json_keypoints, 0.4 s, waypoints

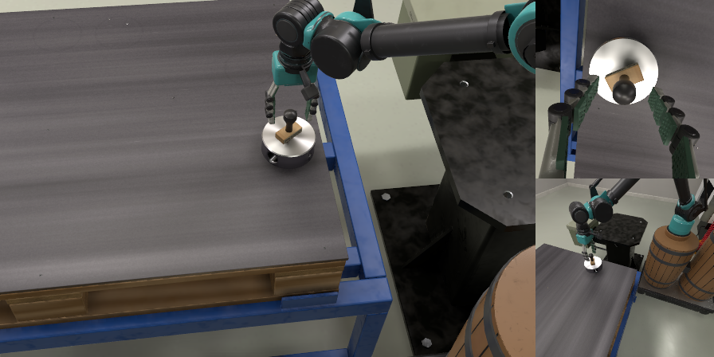R 724 480 269, 0 0 -100, 0 100 0, 67. Camera -293 711 1439, 59 -11 -80, -13 -99 4
{"arm": {"points": [724.5, 479.9, 389.2, 724.2, 436.2, 269.3, 724.2, 523.0, 269.1]}}

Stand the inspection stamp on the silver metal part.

{"arm": {"points": [724.0, 481.1, 442.0, 724.1, 413.1, 322.0, 724.1, 549.1, 322.0]}}
